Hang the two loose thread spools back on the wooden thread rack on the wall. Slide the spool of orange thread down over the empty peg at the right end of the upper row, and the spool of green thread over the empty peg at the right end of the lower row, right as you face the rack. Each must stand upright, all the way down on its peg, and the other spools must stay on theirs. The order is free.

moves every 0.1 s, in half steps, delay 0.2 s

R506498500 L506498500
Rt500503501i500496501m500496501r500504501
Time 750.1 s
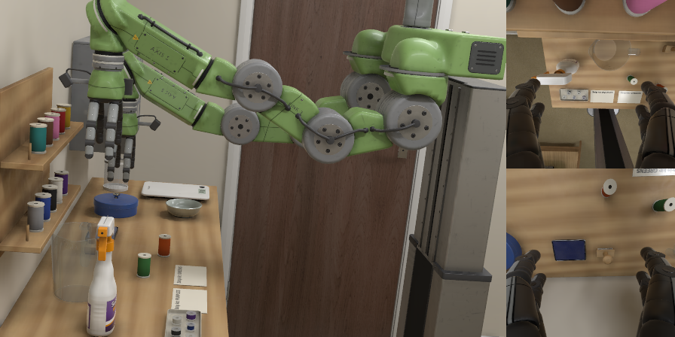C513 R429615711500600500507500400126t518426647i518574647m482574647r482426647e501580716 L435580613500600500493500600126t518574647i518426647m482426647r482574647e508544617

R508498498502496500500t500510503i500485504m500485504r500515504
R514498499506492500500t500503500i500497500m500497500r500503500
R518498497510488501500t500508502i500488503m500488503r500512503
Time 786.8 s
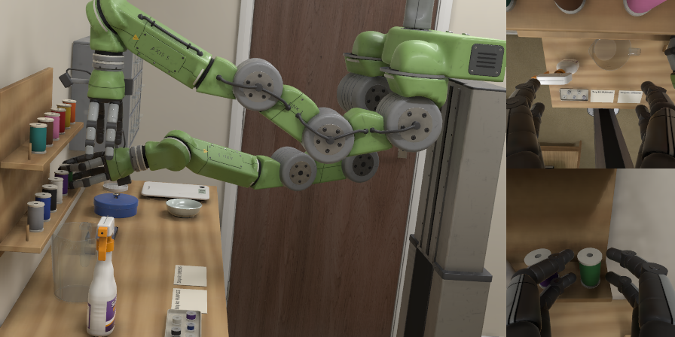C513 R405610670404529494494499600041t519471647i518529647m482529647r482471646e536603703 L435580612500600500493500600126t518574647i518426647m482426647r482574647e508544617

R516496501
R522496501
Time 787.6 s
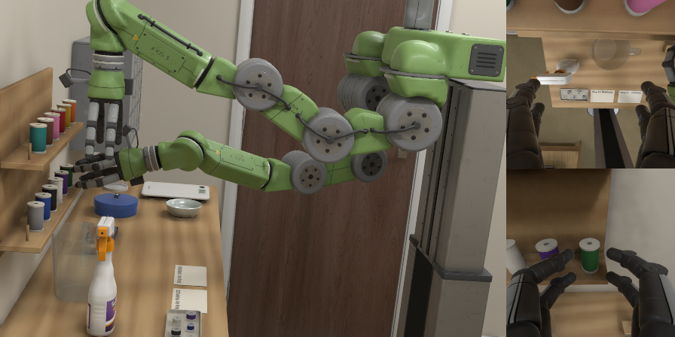C513 R413610670404529494494499600042t519471647i518529647m482529647r482471647e543606705 L435580612500600500493500600126t518574647i518426647m482426647r482574647e508544617

R556496507t500483500i500518500m500518500r500482500
R552496507t500483500i500518500m500518500r500482500
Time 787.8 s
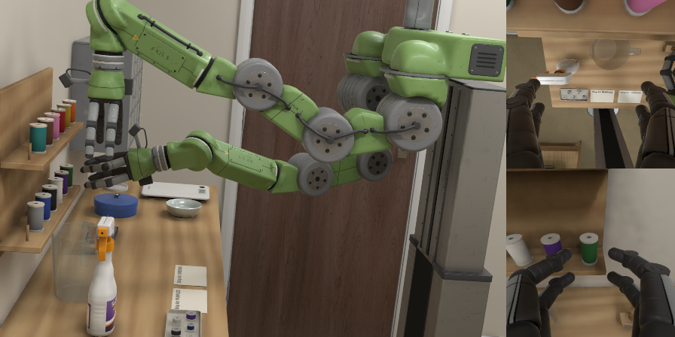C513 R419609671404529494494499600051t519466647i518533647m482533647r482467647e548607707 L435580612500600500493500600126t518574647i518426647m482426647r482574647e508544617

R550496507t500483500i500518499m500518499r500482499
R546498509t500485500i500518499m500518499r500482499
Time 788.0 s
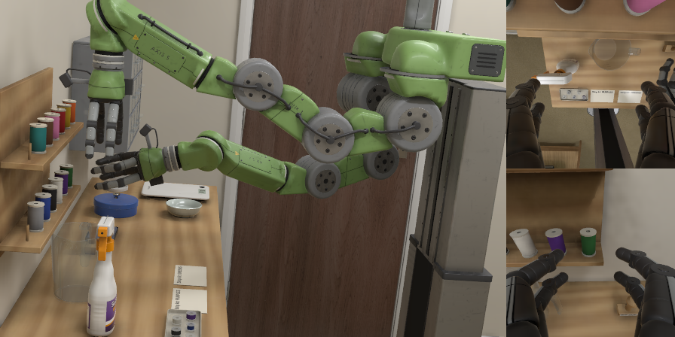C513 R425609672404529494494499600073t519455647i518544647m482544647r482456647e553608709 L435580612500600500493500600126t518574647i518426647m482426647r482574647e508544617

R540500508t500482500i500518500m500518500r500482500
R532498508t500489501i500513500m500513500r500487500
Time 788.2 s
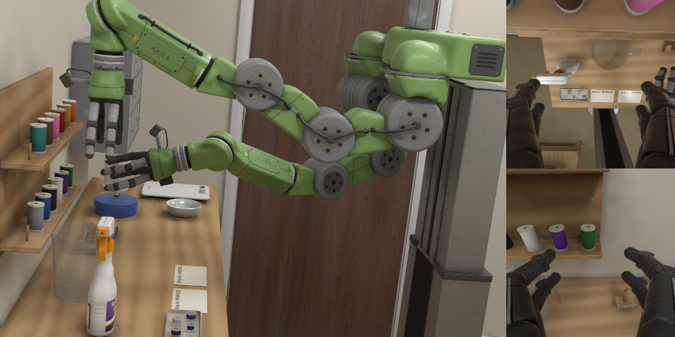C513 R430609672404529494493499600095t519444647i518555647m482555647r482445647e557609710 L435580613500600500493500600126t518574647i518426647m482426647r482574647e508544617

R524498505t500494500
R518496505t500496499
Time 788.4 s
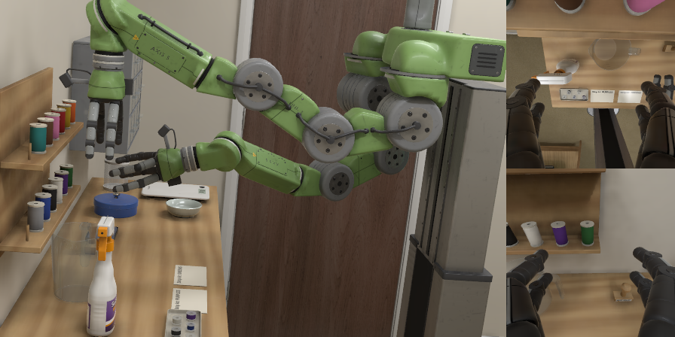C513 R435609673404529494494499600118t519433647i518567647m482567647r482433647e561610712 L435580613500600500493500600126t518574647i518426647m482426647r482574647e508544617

R512498503t500498499
R508498502
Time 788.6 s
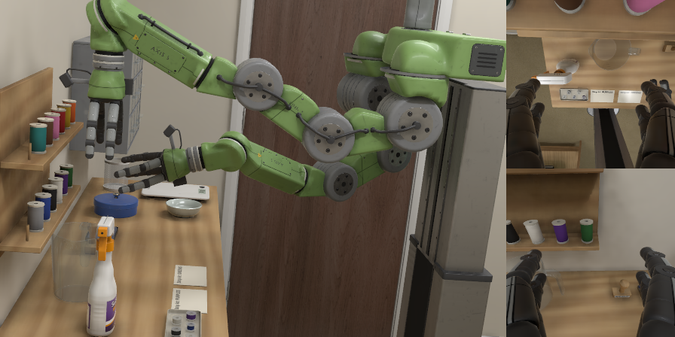C513 R437609674404529494494499600126t519428647i518574647m482574647r482426647e563610713 L435580613500600500493500600126t518574647i518426647m482426647r482574647e508544617

Rt500501500
hold
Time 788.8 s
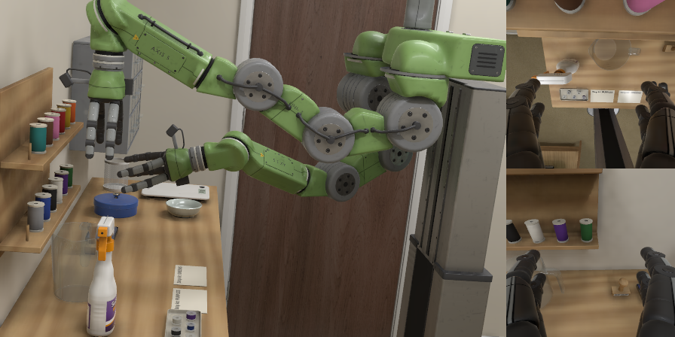C513 R438608674404529494494499600126t519425647i518574647m482574647r482426647e564610714 L435580613500600500493500600126t518574647i518426647m482426647r482574647e508544617

R502498500
hold
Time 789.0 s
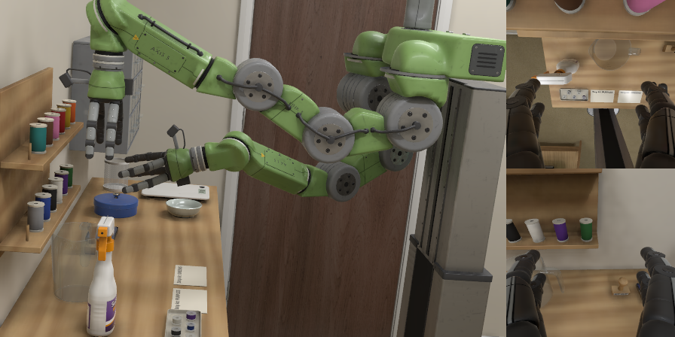C513 R439608674404529494494499600126t519426647i518574647m482574647r482426647e565610714 L435580613500600500493500600126t518574647i518426647m482426647r482574647e508544617

hold
hold
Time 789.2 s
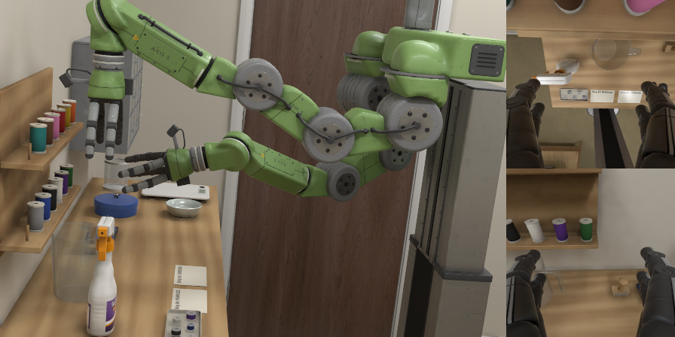C513 R439608674404529494494499600126t519426647i518574647m482574647r482426647e565610714 L435580613500600500493500600126t518574647i518426647m482426647r482574647e508544617

hold
hold
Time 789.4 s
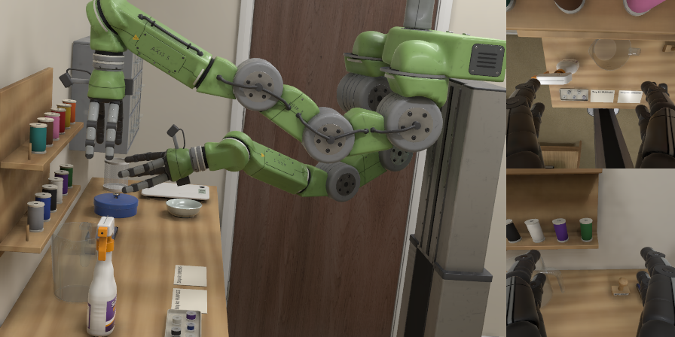C513 R439608674404529494494499600126t519426647i518574647m482574647r482426647e565610714 L435580613500600500493500600126t518574647i518426647m482426647r482574647e508544617

hold
hold
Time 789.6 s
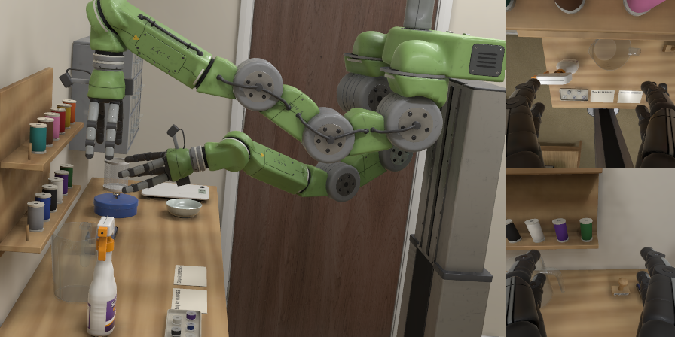C513 R439608674404529494494499600126t519426647i518574647m482574647r482426647e565610714 L435580613500600500493500600126t518574647i518426647m482426647r482574647e508544617

done
